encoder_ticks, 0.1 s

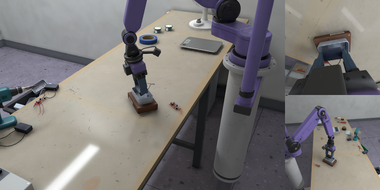R joints 31 -63 49 117 -8 24 -9, 369 75 84, -12 -14 -98, 75 -66 0, 54. Camera -83 890 634, 41 -74 -53, -88 -47 -2
2403,1331,2607,3375,1962,2325,1940,54

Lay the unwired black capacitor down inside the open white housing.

2403,1332,2634,3368,1956,2306,1947,40
